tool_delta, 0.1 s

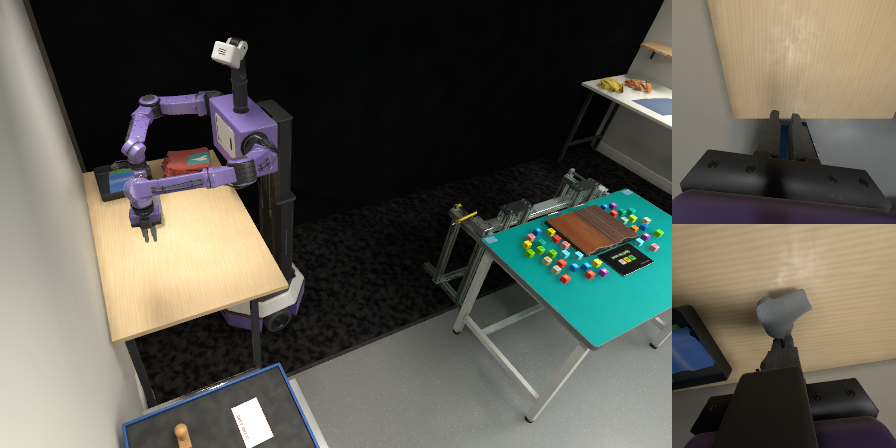R -744 1238 1585, 0 100 0, 45 0 -89, 4. L -566 1124 1172, 0 100 0, 96 0 29, 16. Base. Camera 2219, 5 65 76, 100 -8 0

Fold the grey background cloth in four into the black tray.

R493491500500500500502 L500500500 B500500500
